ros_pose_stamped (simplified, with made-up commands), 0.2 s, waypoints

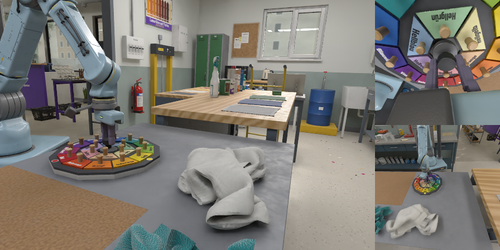R 477 -137 58, 1 0 -100, 72 -70 0, 31. Base. Camera 734 -825 268, -2 97 -23, 100 3 3
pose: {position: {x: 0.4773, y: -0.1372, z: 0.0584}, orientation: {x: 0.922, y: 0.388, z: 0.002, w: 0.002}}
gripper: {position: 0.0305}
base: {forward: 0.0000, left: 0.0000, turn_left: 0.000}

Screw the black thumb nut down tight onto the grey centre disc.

pose: {position: {x: 0.4771, y: -0.1367, z: 0.0574}, orientation: {x: 0.933, y: 0.361, z: 0.002, w: 0.002}}
gripper: {position: 0.0226}
base: {forward: 0.0000, left: -0.0001, turn_left: -0.001}
